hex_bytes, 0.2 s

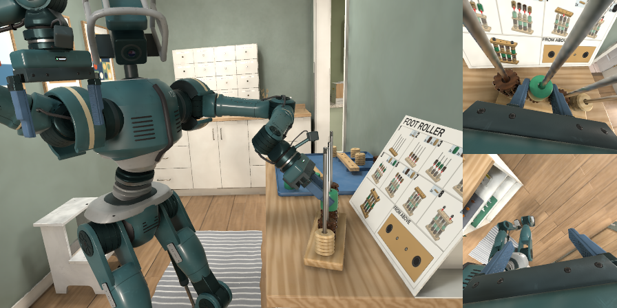R -292 62 535, 0 100 0, -58 0 -82, 110. L 221 308 716, 68 68 -27, -36 0 -93, 41. Base. Camera 408, -2 25 97, 100 7 0

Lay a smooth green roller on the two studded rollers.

8008008008008008000007FB8018048008008007E9800800800
